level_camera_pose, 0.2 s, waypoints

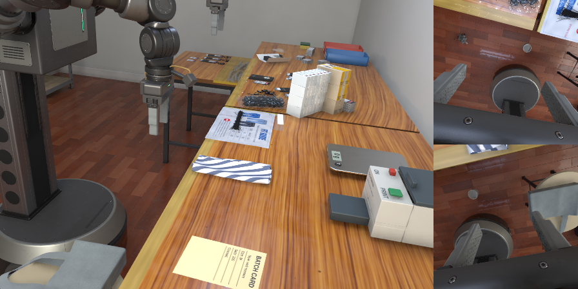R -122 388 918, 0 100 0, -17 0 -99, 74. L 19 225 1466, 0 100 0, -20 0 -98, 110. Camera 1237, 3 43 90, 100 -7 0
R470597480500600500483500401074 L505556617500600500480500402110

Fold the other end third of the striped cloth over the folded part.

done
